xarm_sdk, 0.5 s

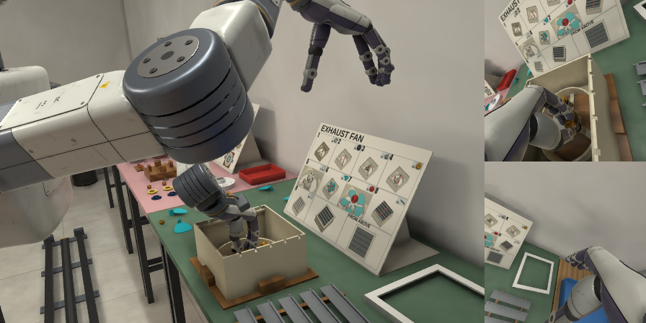R 622 -123 1260, 0 0 -100, 100 0 0, 96, tips 15 -12 123, 21 106 124, 4 106 125, -13 107 122, -28 104 102. L 471 82 878, 3 3 -100, -77 -64 -4, 9, tips 15 -34 124, 24 -58 126, 6 -58 125, -10 -42 56, -22 -41 51. Base. Camera 353 -763 1346, 14 95 -29, 98 -17 -8
right.set_servo_cartesian([622.3, -122.8, 1260.4, 180.0, 0.0, 90.0])
right.set_gripper_position(850)
right.move_thumb(15.0, -12.0, 123.1)
right.move_index(21.1, 105.6, 124.2)
right.move_middle(4.0, 106.2, 125.3)
right.move_ring(-12.5, 106.7, 121.6)
right.move_little(-28.1, 104.4, 102.2)
left.set_servo_cartesian([471.0, 81.8, 878.2, -177.7, 0.1, -50.0])
left.set_gripper_position(77)
left.move_thumb(15.0, -34.2, 124.4)
left.move_index(24.3, -57.6, 125.7)
left.move_middle(6.1, -58.2, 124.8)
left.move_ring(-10.4, -42.5, 56.3)
left.move_little(-21.8, -41.4, 51.0)
base.move(0.0, 0.0, 0.0)

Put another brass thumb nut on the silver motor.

right.set_servo_cartesian([622.4, -122.7, 1260.0, 180.0, 0.0, 90.0])
right.move_thumb(14.9, -11.9, 123.1)
left.set_servo_cartesian([471.4, 81.9, 871.9, -177.8, -2.1, -50.0])
left.set_gripper_position(0)
left.move_thumb(17.9, -46.2, 120.6)
left.move_index(22.5, -49.8, 122.9)
left.move_middle(6.0, -53.8, 122.9)
left.move_ring(-10.1, -42.3, 56.3)
left.move_little(-21.1, -40.6, 51.8)
